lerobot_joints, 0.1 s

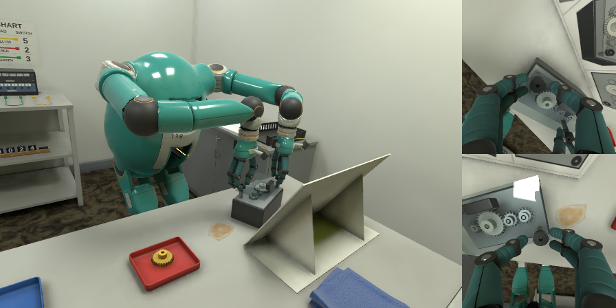R joints 95 43 -66 98 -97 94 -16, 484 -61 126, 1 -1 -100, 0 -100 1, 34, tips 0 -26 145, 12 25 146, -12 25 146. L joints 94 43 -65 87 -97 93 17, 530 84 123, -1 0 -100, 69 -72 -1, 34, tips 0 26 146, 12 -25 147, -12 -25 147. Torso joints 431. Base. Camera 936 -712 519, -58 74 -35, 76 64 9
{"right_j1.pos": 94.5, "right_j2.pos": 42.9, "right_j3.pos": -66.0, "right_j4.pos": 97.9, "right_j5.pos": -97.1, "right_j6.pos": 93.7, "right_j7.pos": -16.1, "right_grip.pos": 27, "right_thumb_x.pos": 0.0, "right_thumb_y.pos": -26.4, "right_thumb_z.pos": 145.1, "right_index_x.pos": 11.5, "right_index_y.pos": 24.6, "right_index_z.pos": 146.1, "right_middle_x.pos": -11.5, "right_middle_y.pos": 24.5, "right_middle_z.pos": 146.4, "left_j1.pos": 94.5, "left_j2.pos": 43.1, "left_j3.pos": -65.2, "left_j4.pos": 87.2, "left_j5.pos": -96.6, "left_j6.pos": 92.8, "left_j7.pos": 17.1, "left_grip.pos": 27, "left_thumb_x.pos": 0.0, "left_thumb_y.pos": 26.3, "left_thumb_z.pos": 145.6, "left_index_x.pos": 11.5, "left_index_y.pos": -25.0, "left_index_z.pos": 146.9, "left_middle_x.pos": -11.5, "left_middle_y.pos": -25.5, "left_middle_z.pos": 146.9, "t1.pos": 430.7, "forward.pos": 0.0, "left.pos": 0.0, "turn_left.pos": 0.0}

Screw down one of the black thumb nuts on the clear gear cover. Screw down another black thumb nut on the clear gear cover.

{"right_j1.pos": 95.2, "right_j2.pos": 43.3, "right_j3.pos": -67.0, "right_j4.pos": 97.9, "right_j5.pos": -96.1, "right_j6.pos": 92.9, "right_j7.pos": -45.1, "right_grip.pos": 27, "right_thumb_x.pos": 0.0, "right_thumb_y.pos": -26.4, "right_thumb_z.pos": 145.2, "right_index_x.pos": 11.5, "right_index_y.pos": 24.7, "right_index_z.pos": 146.0, "right_middle_x.pos": -11.5, "right_middle_y.pos": 24.4, "right_middle_z.pos": 146.3, "left_j1.pos": 93.9, "left_j2.pos": 42.8, "left_j3.pos": -64.1, "left_j4.pos": 86.8, "left_j5.pos": -97.0, "left_j6.pos": 93.7, "left_j7.pos": 45.7, "left_grip.pos": 28, "left_thumb_x.pos": 0.0, "left_thumb_y.pos": 26.2, "left_thumb_z.pos": 145.7, "left_index_x.pos": 11.5, "left_index_y.pos": -24.8, "left_index_z.pos": 146.9, "left_middle_x.pos": -11.5, "left_middle_y.pos": -25.4, "left_middle_z.pos": 147.0, "t1.pos": 430.7, "forward.pos": 0.0, "left.pos": 0.0, "turn_left.pos": 0.0}
